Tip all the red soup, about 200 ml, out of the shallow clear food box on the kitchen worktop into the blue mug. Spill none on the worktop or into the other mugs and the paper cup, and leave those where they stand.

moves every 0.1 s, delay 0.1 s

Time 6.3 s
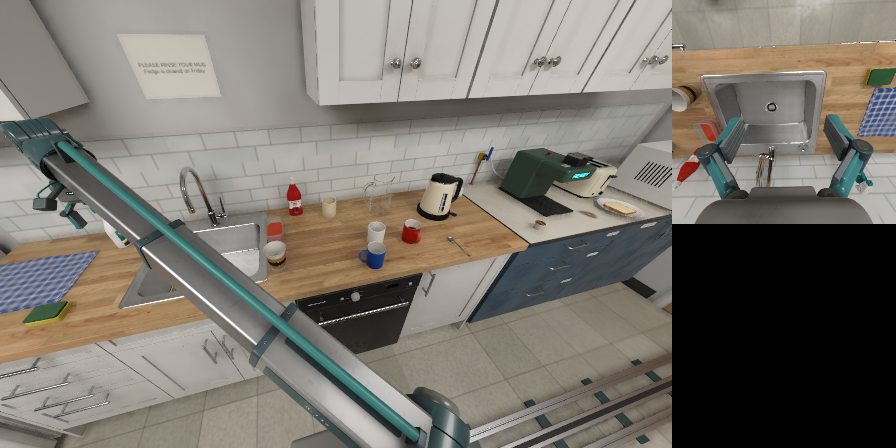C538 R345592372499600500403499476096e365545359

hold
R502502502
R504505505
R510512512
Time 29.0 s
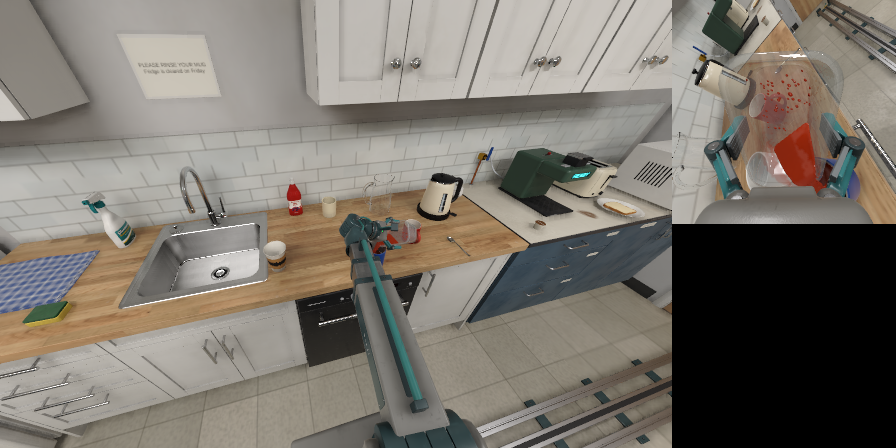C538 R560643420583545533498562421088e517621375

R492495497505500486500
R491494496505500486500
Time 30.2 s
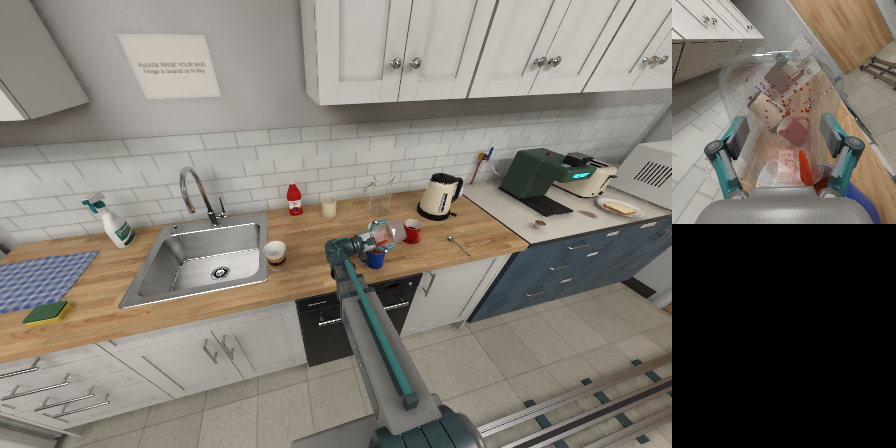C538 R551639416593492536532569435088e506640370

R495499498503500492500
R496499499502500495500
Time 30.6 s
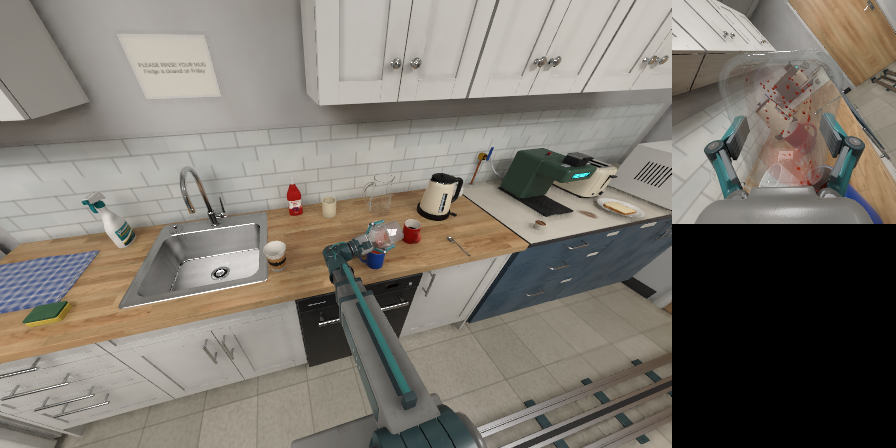C538 R549638415591481536538568437088e505645369

R500500500500500499500
hold
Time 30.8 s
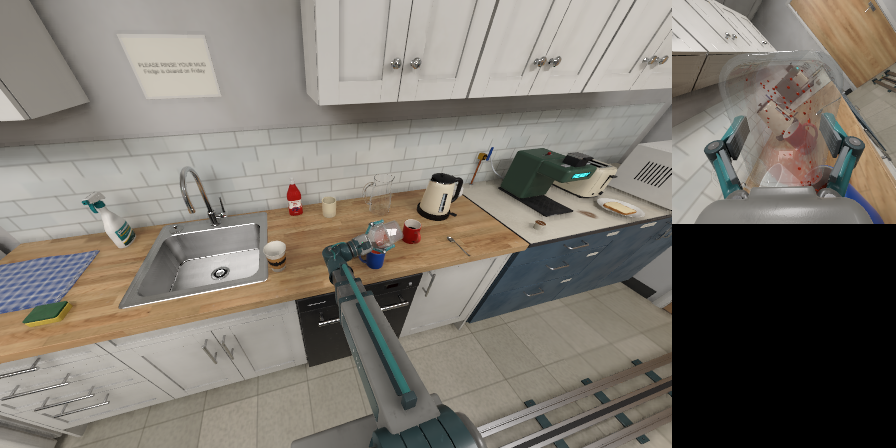C538 R549638415591481536539568438088e505645369

hold
hold
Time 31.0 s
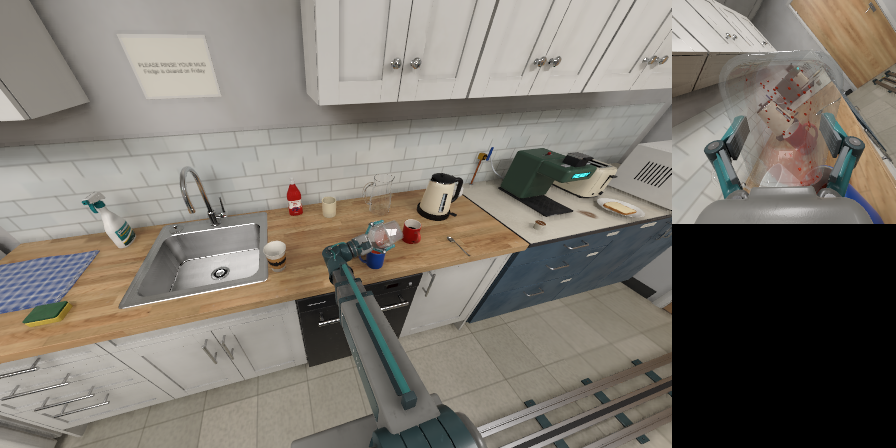C538 R549638415591480536539568438088e505645369

hold
hold
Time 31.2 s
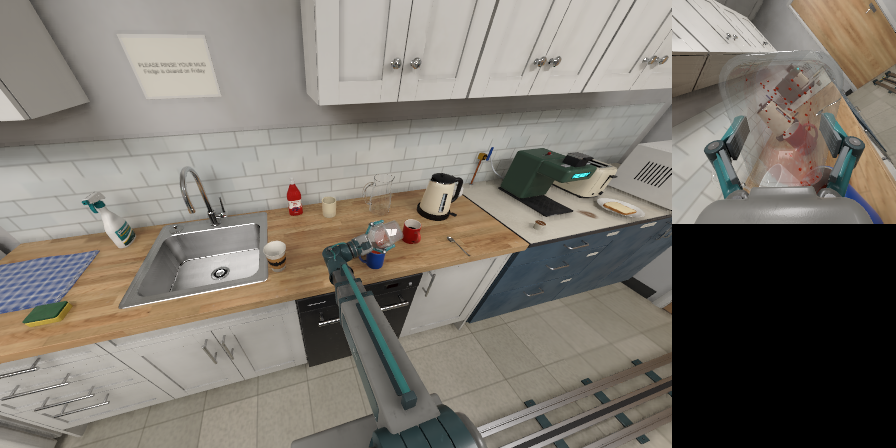C538 R549638415591480536539568438088e505646369

R501499500500500502500
R503498501499500504500
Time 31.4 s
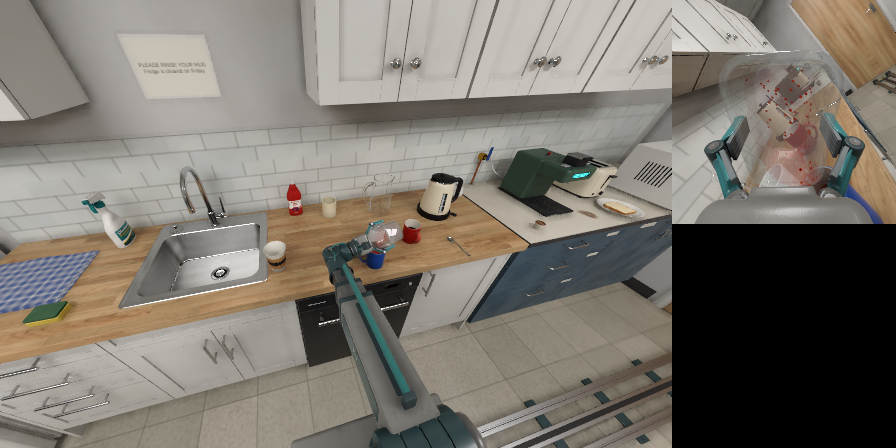C538 R549638415591480536539568438088e505646369

R506495502497500509500
R509493504495500513500
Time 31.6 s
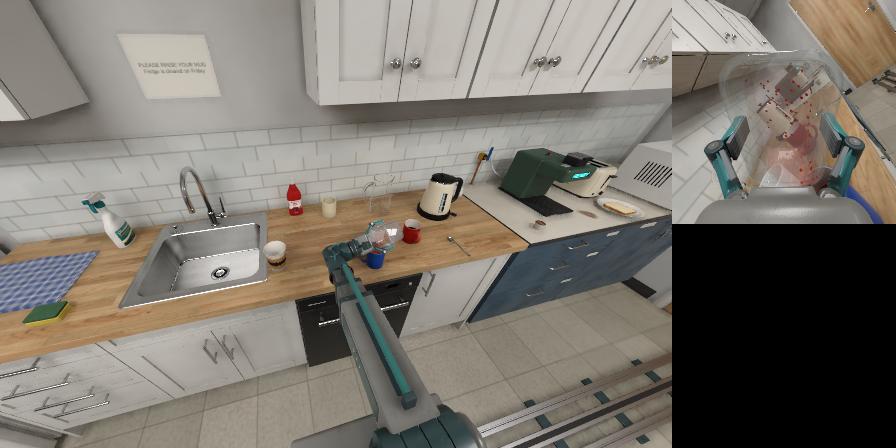C538 R549638415591481536538568438088e505645369

R511492505493500518500
R512492506491500521500
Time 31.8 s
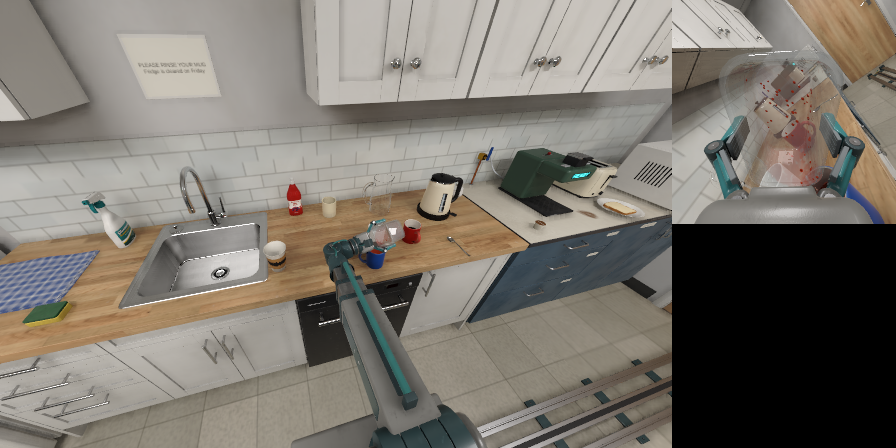C538 R550637416592488536534569436088e505641370

R508493508491501523500
R501494510491502524500
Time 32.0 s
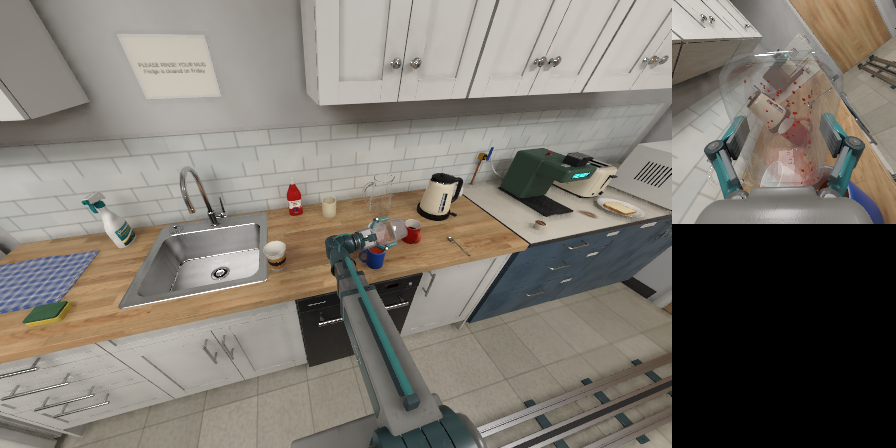C538 R552636416593496536529569434088e507634370

R489497515491504524500
R478499518492506523500
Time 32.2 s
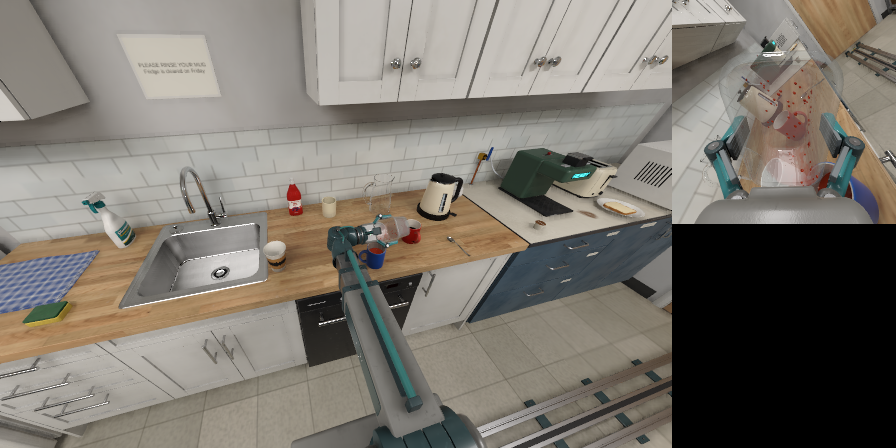C538 R553635418593514535517568429088e508627372

R467502522492508523500
R459504524493510523500
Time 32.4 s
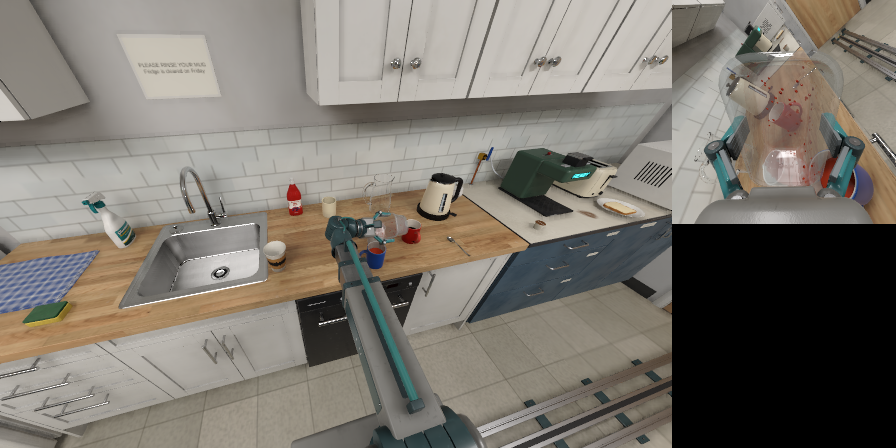C538 R551634421591528532506566425088e506620377

R452506525494511523500
R447507526495512522500
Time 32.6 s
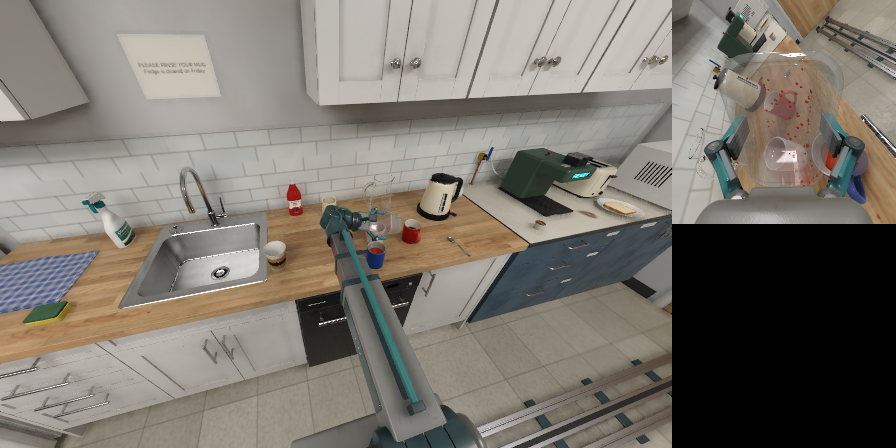C538 R545635424588540526494563423088e502615384

R442507527495513522500
R438507527496513522500
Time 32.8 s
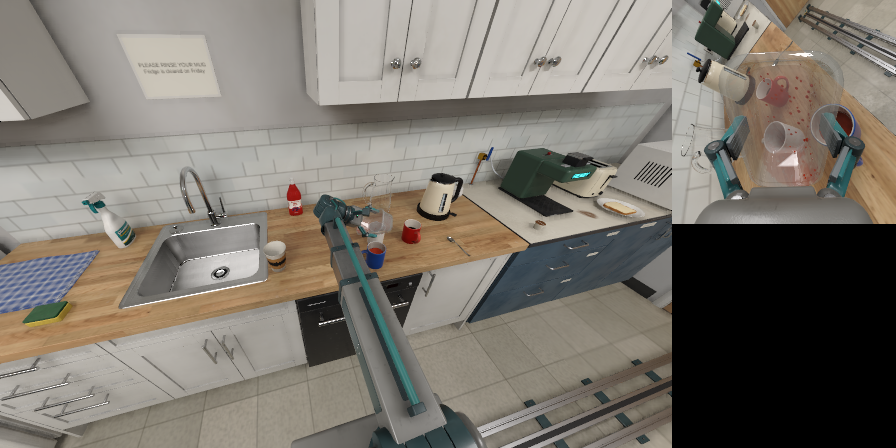C538 R537636428584551519481559422088e497610392

R435508528497514522500
R432509527498514521500
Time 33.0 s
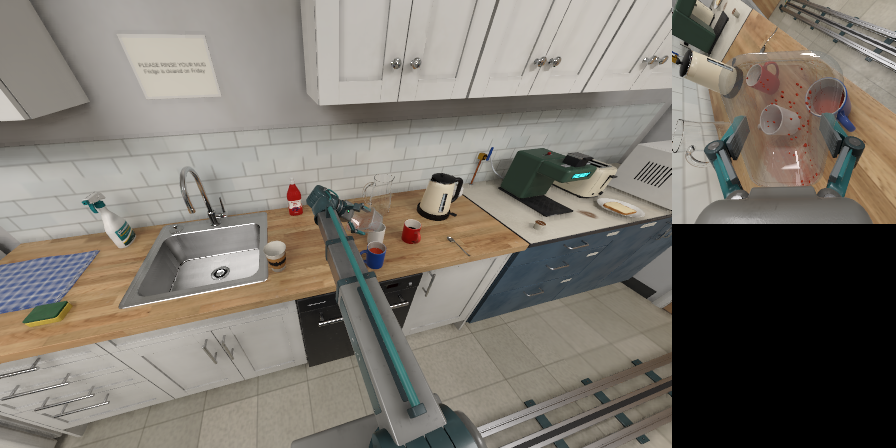C538 R527637433578561512469554422088e491606401

R430510526499514520500
R429511526499514520500
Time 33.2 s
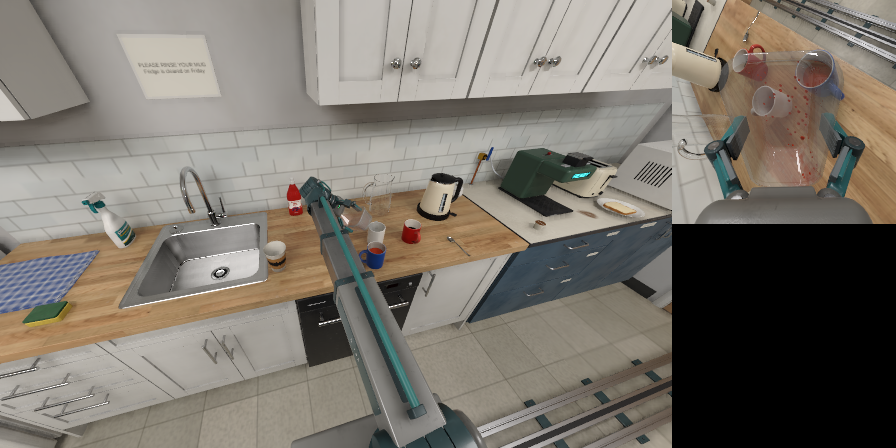C538 R517638437571570505457549424088e485603409

R428511525500514520500
R428511525501514520500
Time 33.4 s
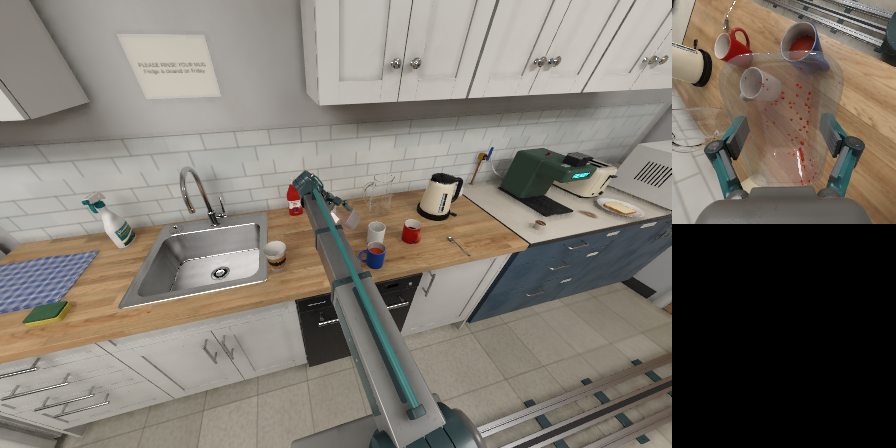C538 R505640441563577500446544428088e478600416

R428510524502513519500
R428509524503513519500
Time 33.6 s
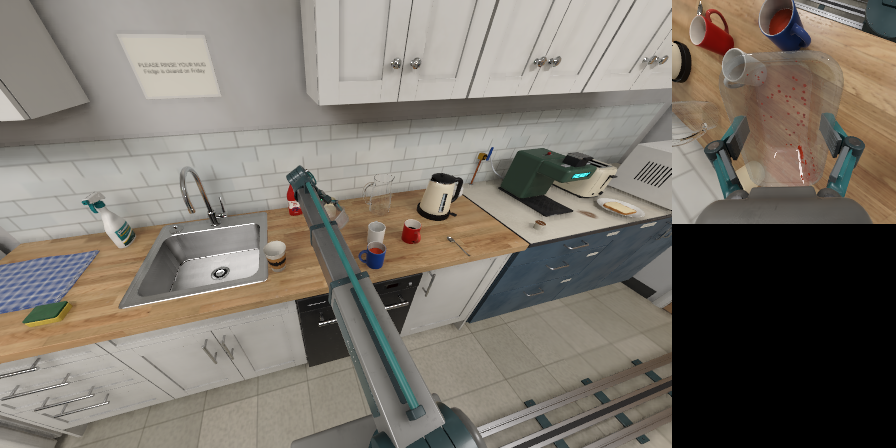C538 R494642445554584495436537432088e472598423

R429509524503513519500
R430510524504513518500
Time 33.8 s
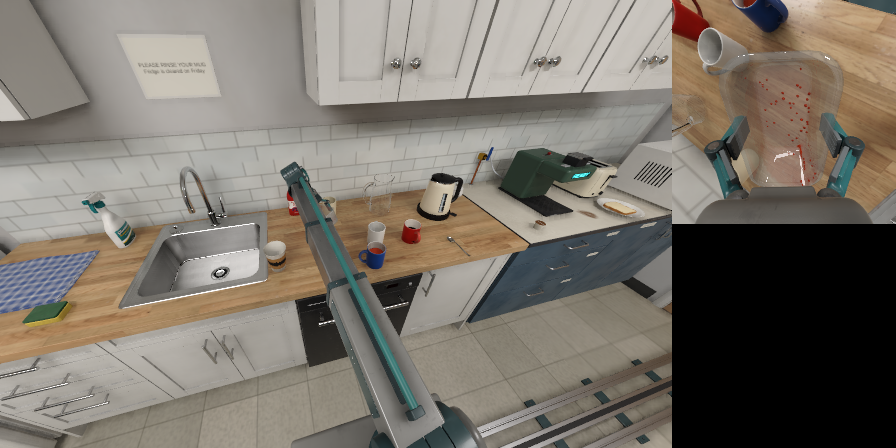C538 R486643448548588493430533436088e466597429

R430512524504513518500
R430515525505513517500
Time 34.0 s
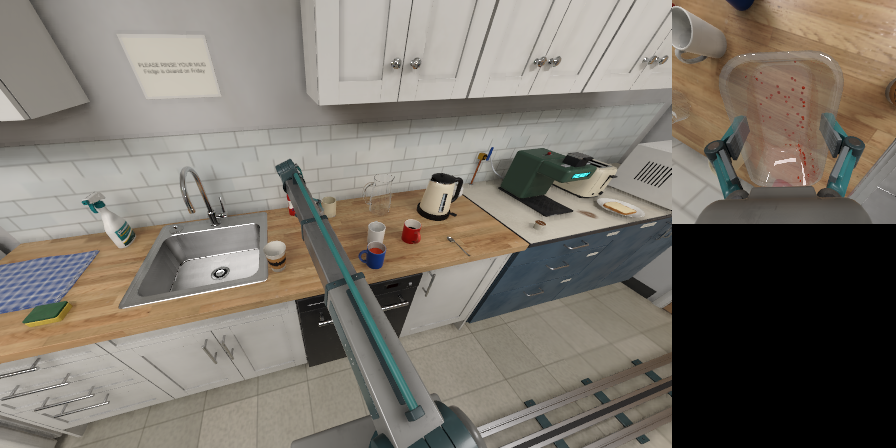C538 R472644453535593491421525443088e461596433

R431519524506513517500
R431522524506512517500
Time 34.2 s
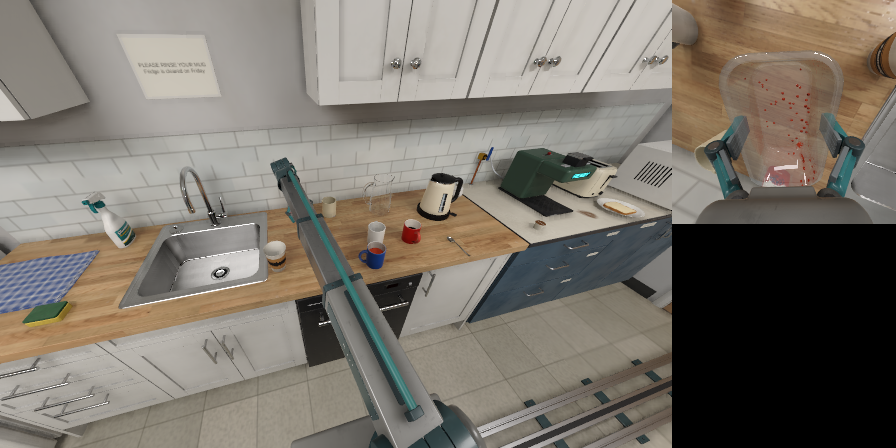C538 R463646456529595491417520448088e455596437

R432527523507512516500
R435531523507511515500
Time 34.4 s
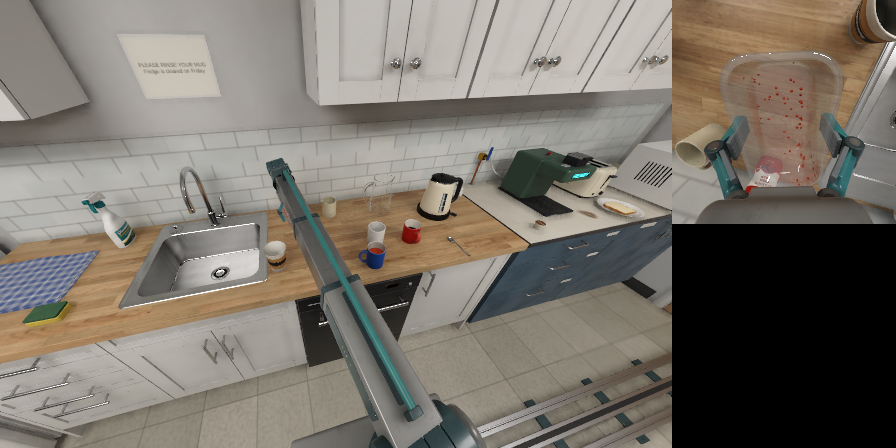C538 R452649459519598492412514455088e450598440

R444539521506510513500
R456545517505508510500
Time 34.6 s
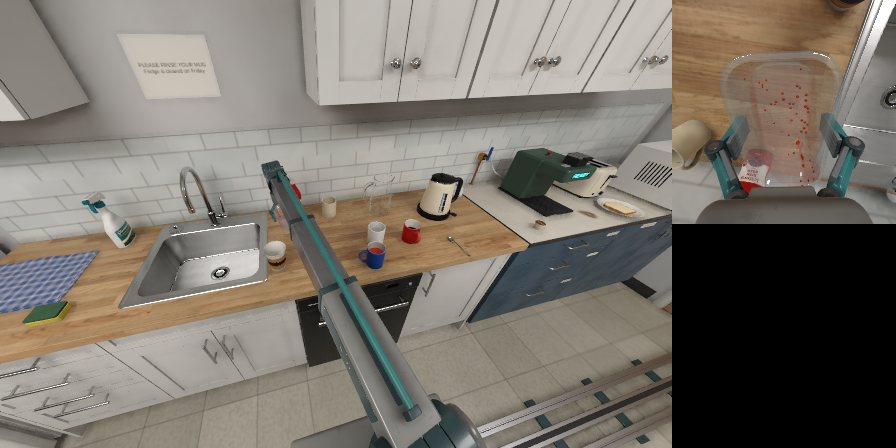C538 R442653463510599495408507461088e445601443

R472548511
R486546507
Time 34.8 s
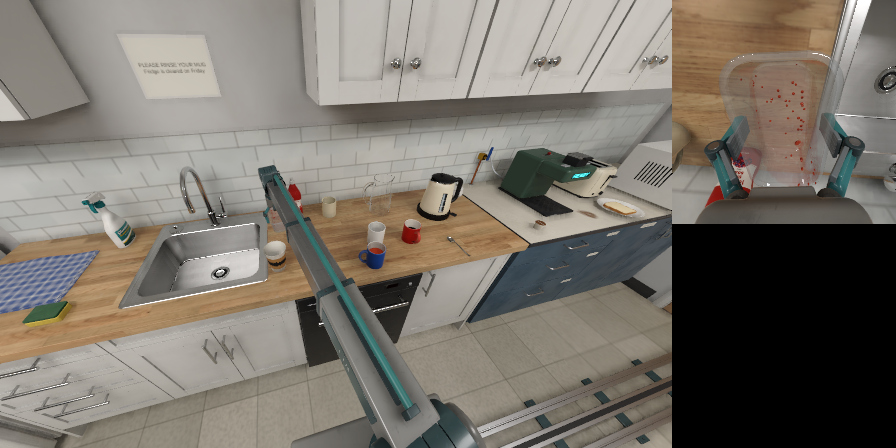C538 R431661467502600498406501467088e440607445

R495541503502501502500
R499533501
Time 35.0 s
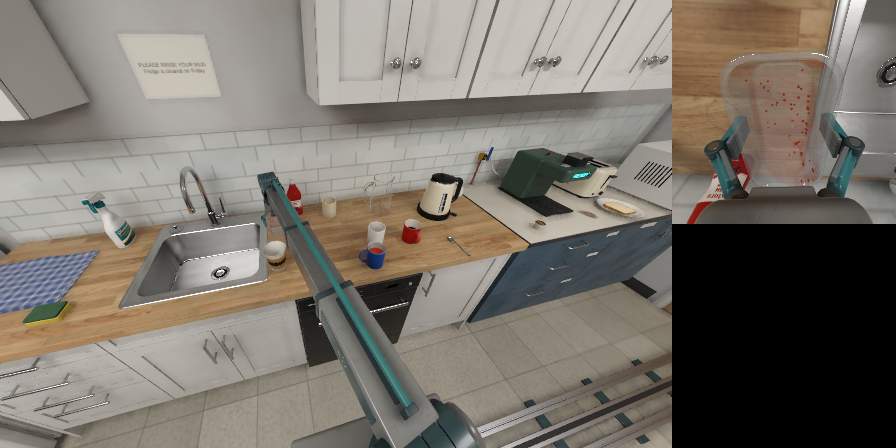C538 R428668468500600499405500469088e438613445

R500525500
R500517500
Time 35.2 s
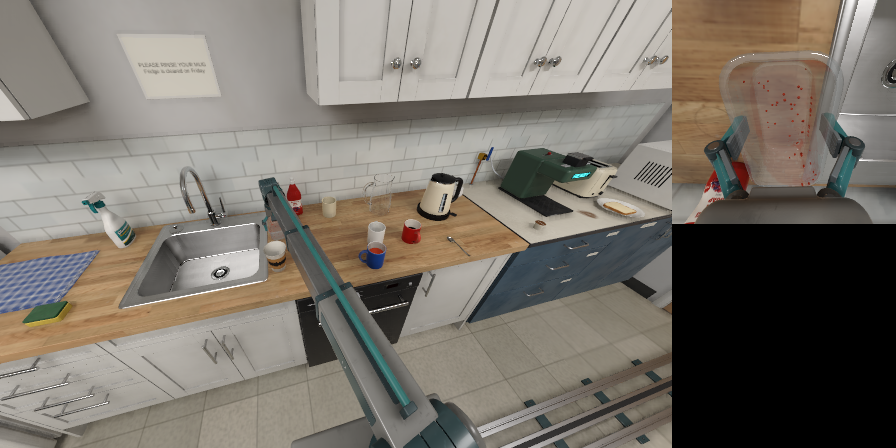C538 R427674469499600500405499469088e439619445

hold
hold
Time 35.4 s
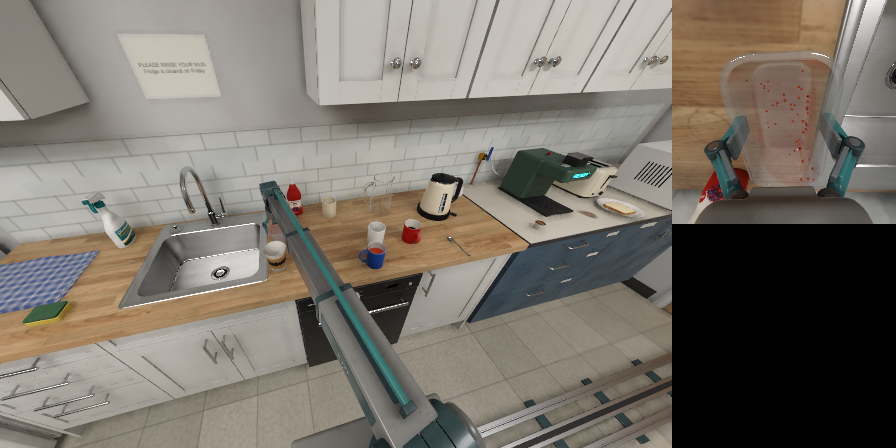C538 R427677469499600500405499469088e439622445

hold
hold
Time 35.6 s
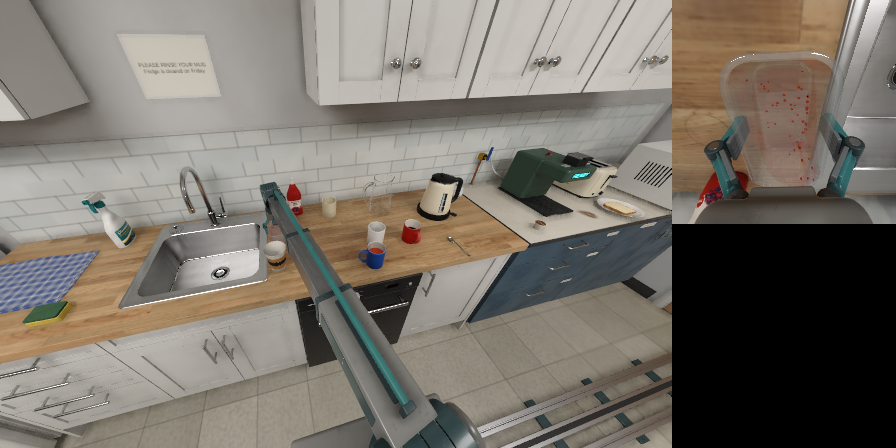C538 R427678469499600500405499469088e439622445

R500501500500500500514
hold
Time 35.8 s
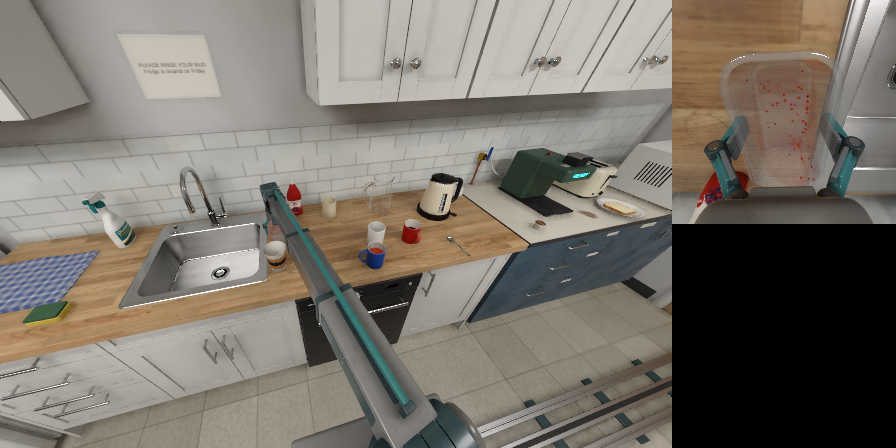C538 R427678469499600500405499469088e439622445

hold
hold
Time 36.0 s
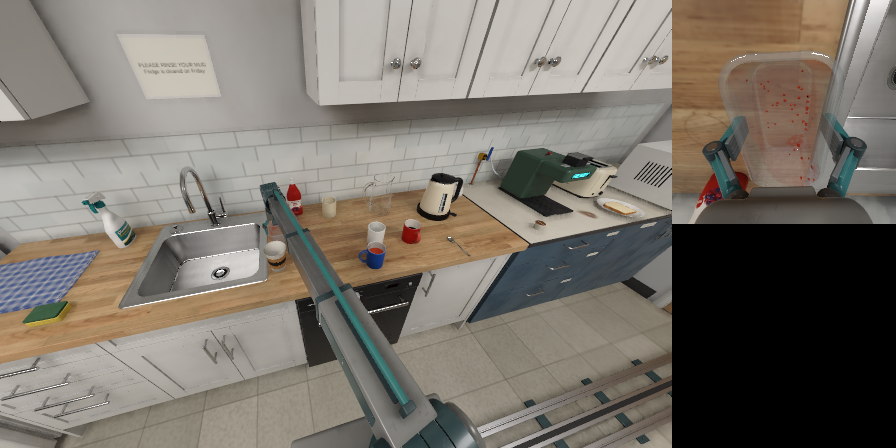C538 R427679469499600500405499469094e439623445

R500498500
R500495500
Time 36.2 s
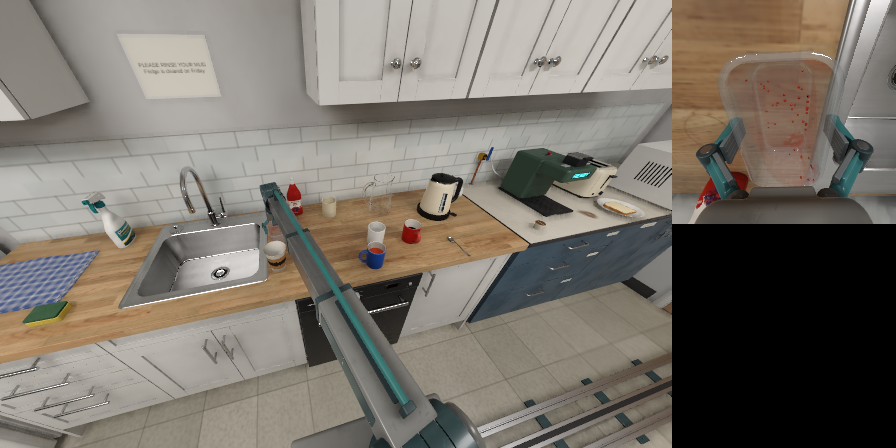C538 R427679469499600500405499469096e439623445

R500489500
R500480500
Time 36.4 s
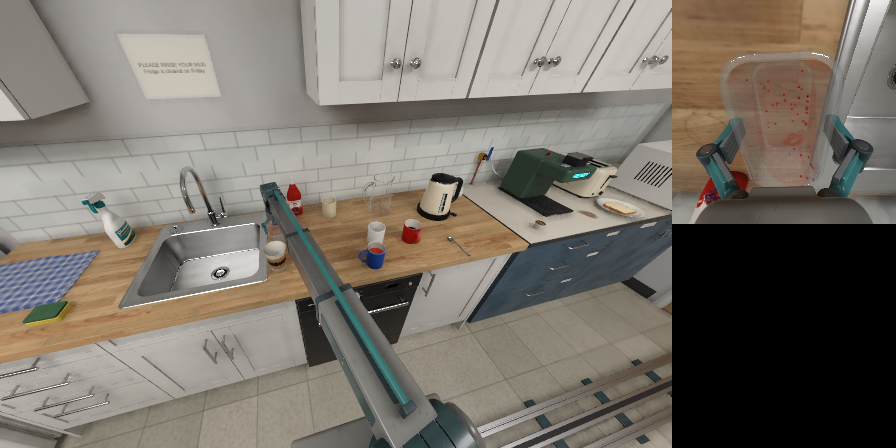C538 R427678469499600500405499469096e439622445

R500469500
R500458500
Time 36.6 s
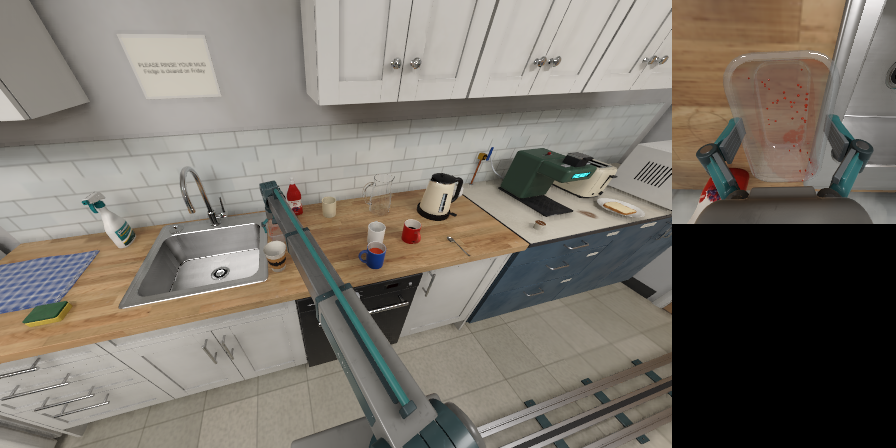C538 R427676469499600500405499469096e439620445

R502448497
R505441492
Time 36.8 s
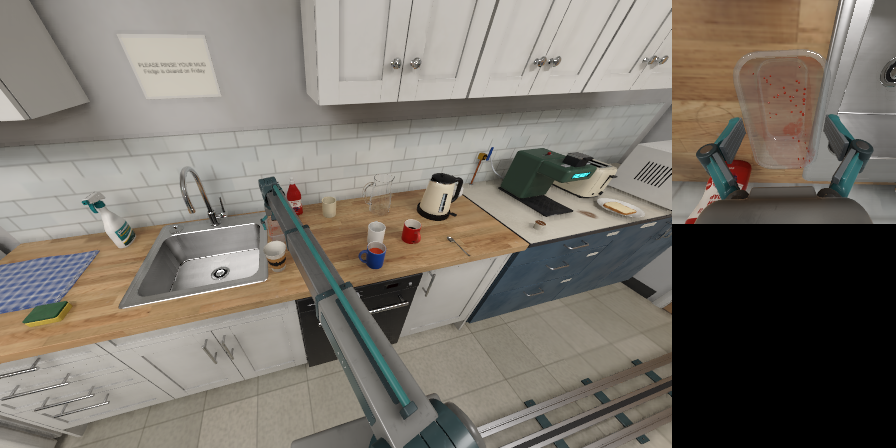C538 R427670469499600500405499469096e439615445

R509442484
R513452475
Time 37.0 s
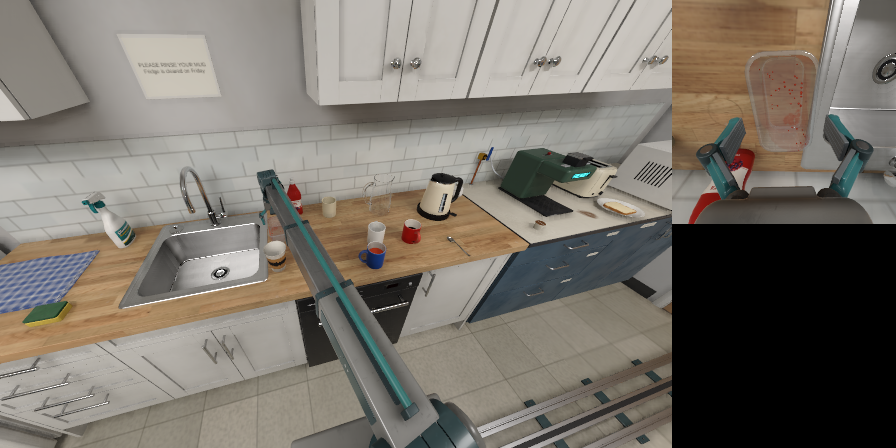C538 R428661468499600500405499469096e439607444

R515465471
R513479474
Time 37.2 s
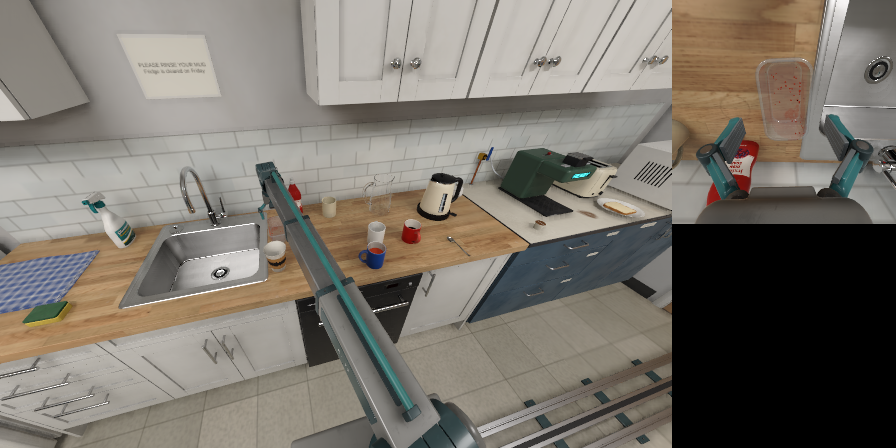C538 R429652465499600500405499469096e441599441

R509488481
R505495490
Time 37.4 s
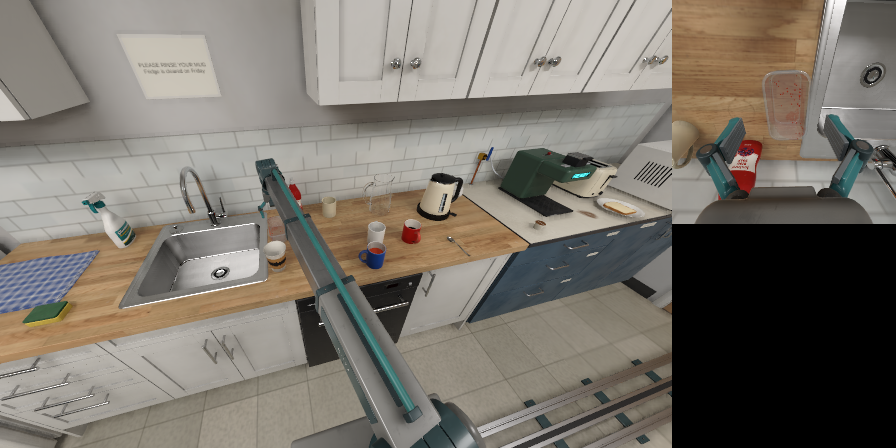C538 R431648461499600500405499469096e443595437

hold
hold
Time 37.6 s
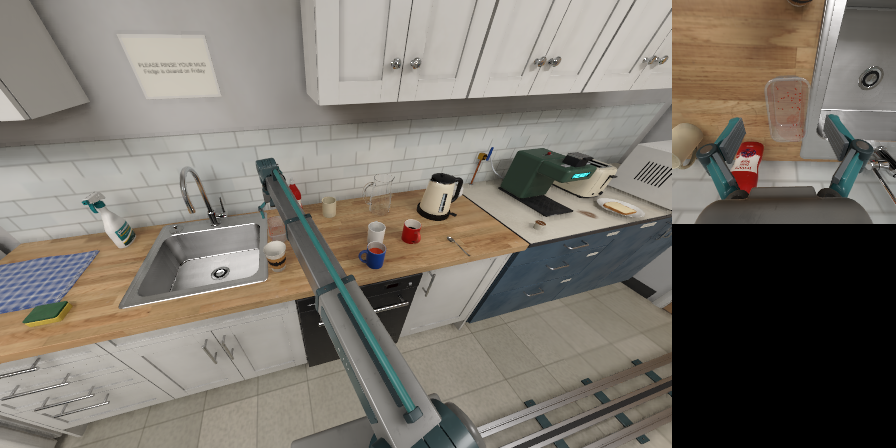C538 R433647458499600500405499469096e444594434

hold
hold
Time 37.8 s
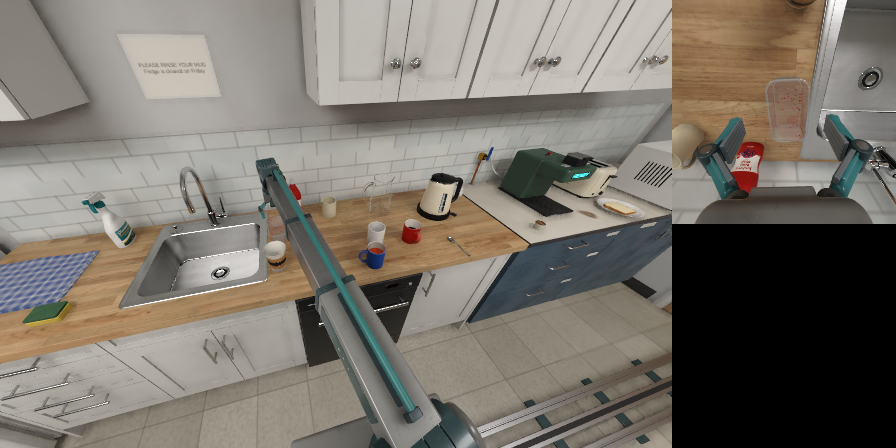C538 R433646457499600500405499469096e444594434

hold
hold
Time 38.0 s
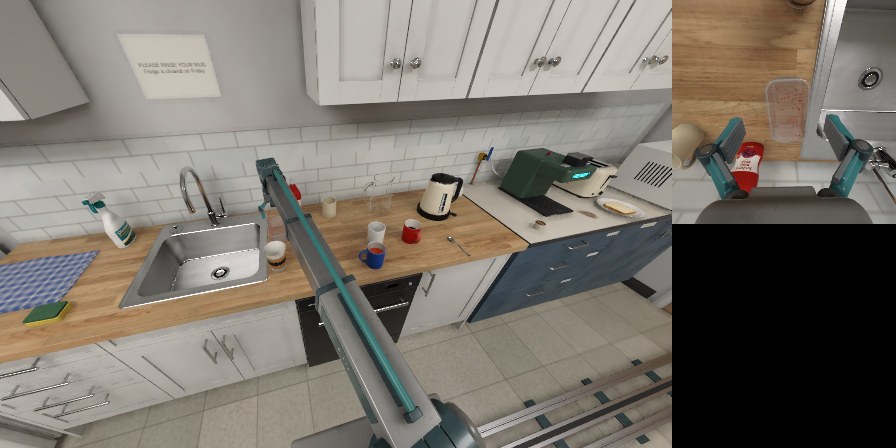C538 R433646457499600500405499469096e444594434

hold
hold
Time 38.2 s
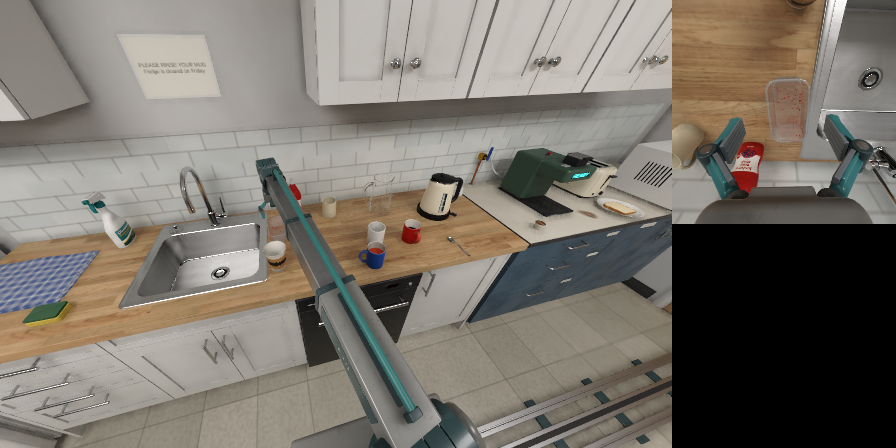C538 R433646457499600500405499469096e444594434

hold
hold
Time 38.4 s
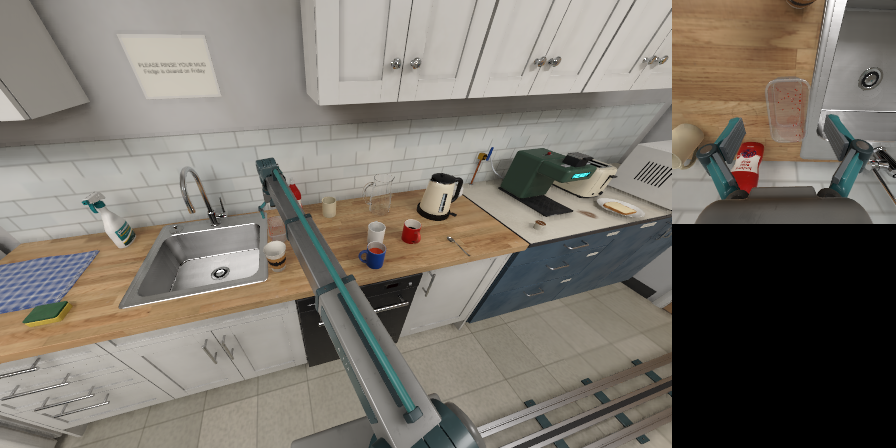C538 R433646457499600500405499469096e444594434

hold
hold
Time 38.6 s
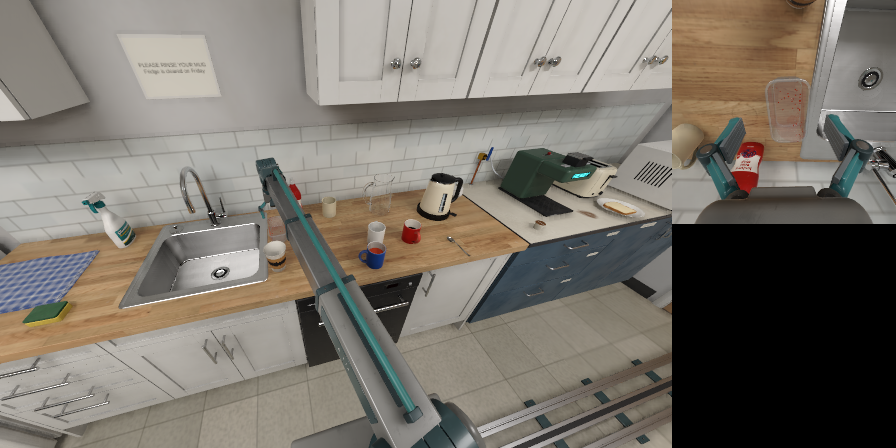C538 R433646457499600500405499469096e444594434

hold
hold
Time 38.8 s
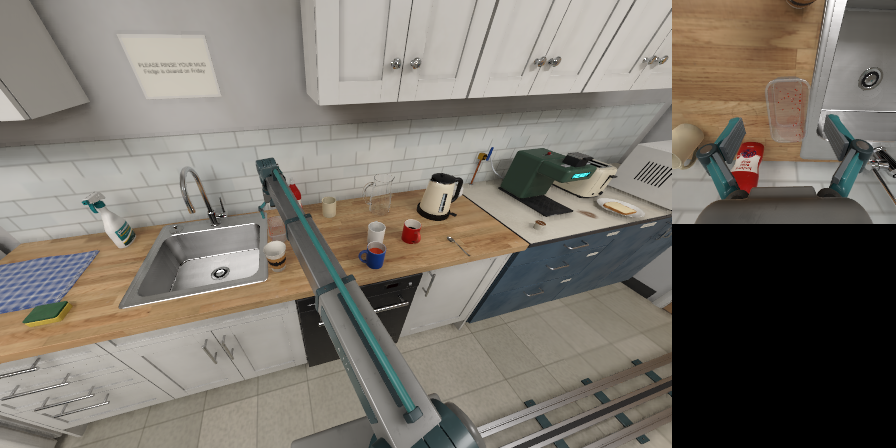C538 R433646457499600500405499469096e444594434

hold
hold
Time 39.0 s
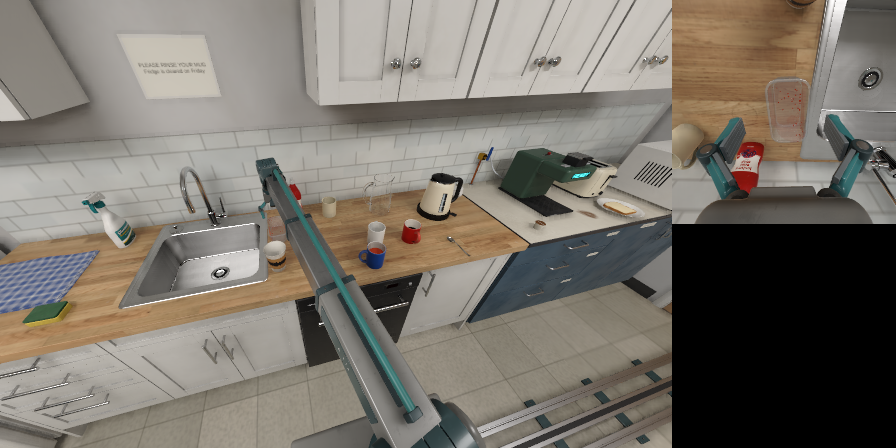C538 R433646457499600500405499469096e444594434

done
